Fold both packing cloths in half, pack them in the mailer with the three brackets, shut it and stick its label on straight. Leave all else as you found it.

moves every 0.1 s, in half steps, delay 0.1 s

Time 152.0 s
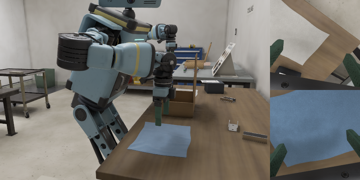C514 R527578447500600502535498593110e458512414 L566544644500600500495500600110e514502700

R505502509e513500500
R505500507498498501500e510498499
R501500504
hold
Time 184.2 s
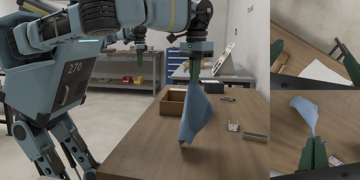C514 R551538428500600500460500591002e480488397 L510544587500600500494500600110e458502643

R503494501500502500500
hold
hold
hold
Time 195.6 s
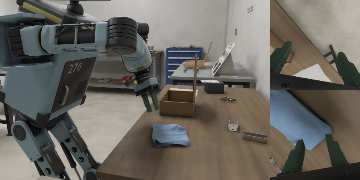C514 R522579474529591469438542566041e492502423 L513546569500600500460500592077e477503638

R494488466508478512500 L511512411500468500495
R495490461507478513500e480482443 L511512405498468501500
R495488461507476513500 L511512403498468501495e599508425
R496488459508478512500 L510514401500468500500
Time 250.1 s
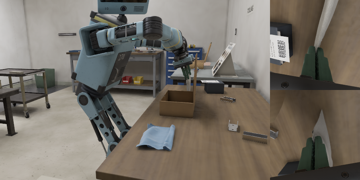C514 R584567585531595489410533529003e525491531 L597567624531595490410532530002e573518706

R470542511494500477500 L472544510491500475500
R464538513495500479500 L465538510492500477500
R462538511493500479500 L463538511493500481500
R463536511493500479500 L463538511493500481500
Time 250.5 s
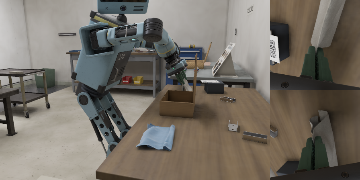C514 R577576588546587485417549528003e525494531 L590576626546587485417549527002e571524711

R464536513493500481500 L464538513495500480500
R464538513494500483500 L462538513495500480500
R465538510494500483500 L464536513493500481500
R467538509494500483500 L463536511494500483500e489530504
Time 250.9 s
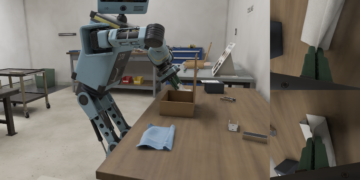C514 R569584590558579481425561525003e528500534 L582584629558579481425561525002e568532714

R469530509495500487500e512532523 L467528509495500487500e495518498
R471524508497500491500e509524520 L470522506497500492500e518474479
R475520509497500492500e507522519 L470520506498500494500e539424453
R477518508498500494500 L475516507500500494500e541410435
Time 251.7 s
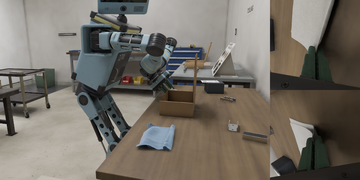C514 R559593594567571478433571522003e531512542 L572593632567571478433571522002e574518700

hold
hold
hold
R500496500500500500517 L500498500500502500517
R498494501 L499496503
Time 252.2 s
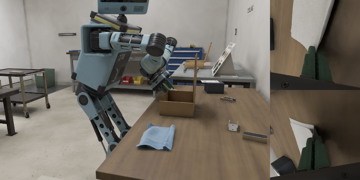C514 R559593594567571478433571522003e531512542 L571593632567571478433571522002e574517699

hold
hold
hold
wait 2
R487492505501500502504 L489492504503500501504
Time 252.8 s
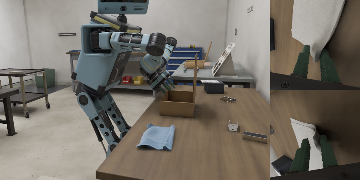C514 R559592594567571478433571522020e531511542 L571592633567571477433571522019e574517700

R474484509502500506510 L475482509504500505510
R469476509505502515500 L471472508505500513500
R474470505506502523500 L475468509507498521500
R486470503508500529500 L487468505509498526500
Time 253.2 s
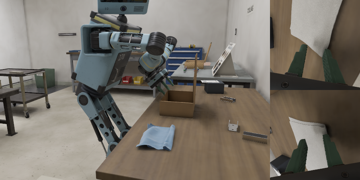C514 R554589595563575479429567524030e531510541 L567589634563574479430567524029e575514701

R498474501509500531504e487458469 L498474501511500532504
R506476498511500532500 L506478498510500535500
R506480498511500532500 L509482497509500533500
R508486497511500532500 L509486497509500533500e496464514
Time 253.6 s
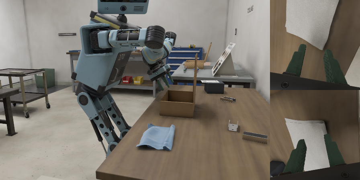C514 R553583596545588484416548528034e528502534 L566583635545588486417548528033e574505706

R510488499511500532500 L511488496509500533500
R513490495512500534500 L513490495511500532500
R515494495509500533505 L515492495511500532505
R513496495509500525500 L513496495507500527500
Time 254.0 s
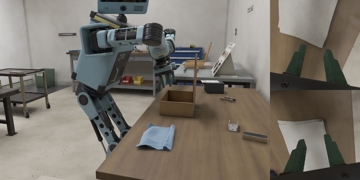C514 R555580595522597492408523531034e525499529 L568580634523597493408524531033e574499707

R508498497506500517500 L509498497504500518500
R504500499503500509497 L504500501503500509500
L500500500501500504505
L500500500500500500497
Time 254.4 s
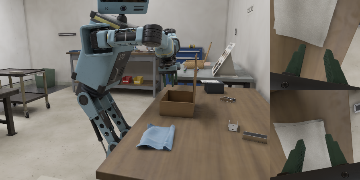C514 R557579594508600497405508532036e524500528 L571579633509600497406509532039e574499707

L500500500
hold
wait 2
R499500503 L499500503 B501499500
R499500504 L498500507 B501498500
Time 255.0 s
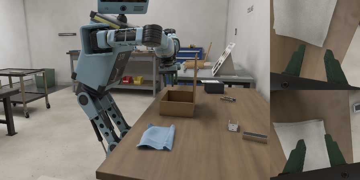C514 R557579594508600497405508532036e524501528 L571579633509600497406509532036e574499707

R498500507 L498500507 B502497500
R497500510 L499500509 B502496500
R498500511 L498500511 B503494500
R498500513 L496500514 B503493500
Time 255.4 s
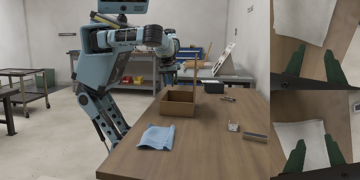C514 R557579594508600497405509532036e525501528 L571579633509600497406509532036e574499707

R497500516 L497500516 B504493500
R496500518e510494518 L498500518 B505492500
R497500522 L497502522e495494517 B505491500
R497500522 L497502522 B505490500
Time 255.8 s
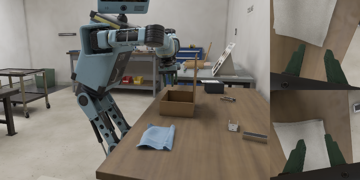C514 R557579594508600497406509532036e528500527 L571579633509600497406509532036e574499707

R495498523 L495496523 B506489499
R494502525 L492500526 B506488499
R495502527 L495500527 B507487500
R495500529 L495502529 B507487500
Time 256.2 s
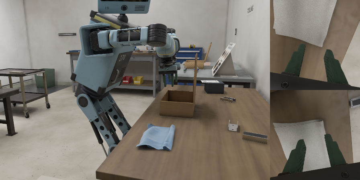C514 R557579594508600497406509532036e530500526 L570579633509600497406509532036e573498706

R495500529 L495500529 B507487500
R493500530 L494500532 B507486500
R492500532 L494500532 B508486500
R494500532 L494500532 B508485500
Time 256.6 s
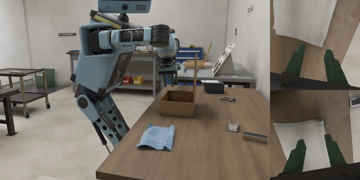C514 R557579594508600497406508532036e534501524 L571579633509600497406509532036e572498707

R495500534 L495500534 B508485500
R495500534 L495500534 B508485499
R493500534 L494500532e483496529 B508485499
R494500532 L492500532 B508485500
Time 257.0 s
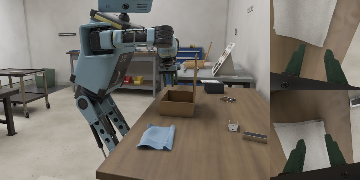C514 R557579594508600497406509532036e537502523 L571579633509600497406509532036e570499707

R494500532 L494500532 B508485500
R492500532 L495500534 B508485500
R494500532 L494500532 B508486500
R493500530 L493500530 B507486500
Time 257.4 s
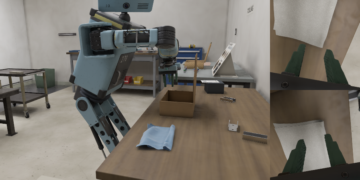C514 R557579594508600497406508532036e540503522 L571579633509600497406509532036e566499707

R494500532e504496530 L493500530 B507487500
R495500529 L493500530 B507487500
R497500527 L495500527 B507488499
R494500525 L497502527 B506488499
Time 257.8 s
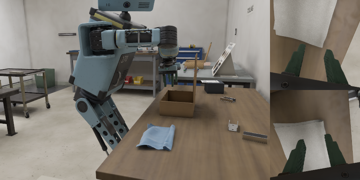C514 R557579594508600497406509532036e542503522 L571579633509600497406509532036e562500707

R496498525 L498500524 B506489500
R495500523 L495500523 B506490500
R496500520 L495500521 B505491500
R498500518 L496500518 B504491500
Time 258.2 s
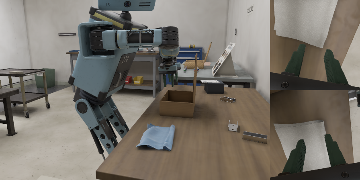C514 R557579593508600497406508532036e544504521 L571579632509600497406509532036e559501707

R496500518 L497500516 B504492500
R496500514 L496500514 B504493500
R498500511 L498500513 B503495500
R500500511 L500500511 B502496500
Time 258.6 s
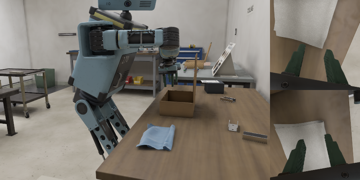C514 R557579593508600497406509532036e544504521 L571579632509600497406509532036e556502706

R499500509 L498500507 B502497500
L498500505 B501498500
R500502500
hold
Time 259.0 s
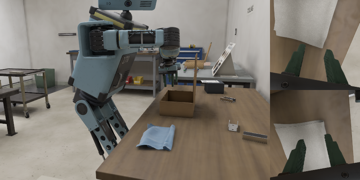C514 R557579593508600497406508532036e545504521 L571579632509600497406509532036e554502707

R499500503
hold
hold
R500502500500500500503 L500502500500500500503
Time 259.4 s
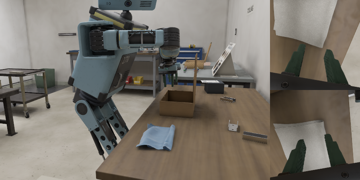C514 R557579594508600497406508532036e545505521 L571579632509600497406509532036e554502707

R498512501501500502500 L498510501501500502500
R497524503501500504493 L499522503501500504493
R496538506502500506500 L499536503502500506500
R496548506502500506494 L498544505503500508500
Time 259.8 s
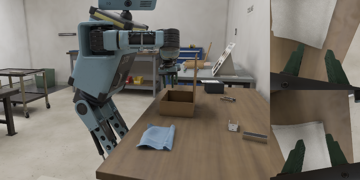C514 R557582594507600498406507532035e545506521 L570582632507600498406507532037e555503706

R493552505503500508500 L495548504503500508500
R493548505503500508500 L493548505502500506497e508524493
R495536504 L495538504500500506500
R496524501501500502500 L496526501
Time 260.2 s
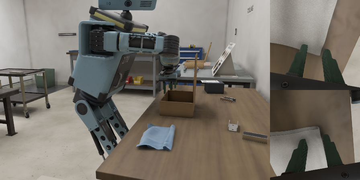C514 R555592595501600499405501532029e544514522 L570592633502600500405502532028e557507704

R498512501 L500514500501500502500
R500504500501500502503
hold
R500500500500500500497
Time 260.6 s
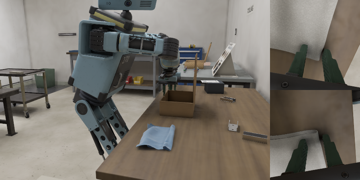C514 R555596595500600500405500532031e544517523 L569595633500600500405500532028e558508703

hold
hold
hold
L499502503
L499504503
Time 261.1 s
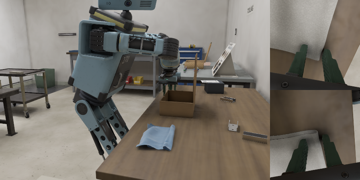C514 R555596595500600500405500532028e544517523 L569595634500600500405500532028e558508703

R501502502502502499500 L499506503
R501504502502502499494 L501504502500500500494
R500504500500500500500 L500502500
R500500500500498500494 L500500500500500500494
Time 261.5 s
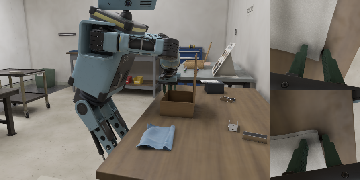C514 R555596595500600501406500533022e544517523 L569596634500600500405500532022e558509703

R500500500500500500496 L500502500500500500495
R500502500
R500504500 L500504500
R500504500500500500494 L500504500500500500494
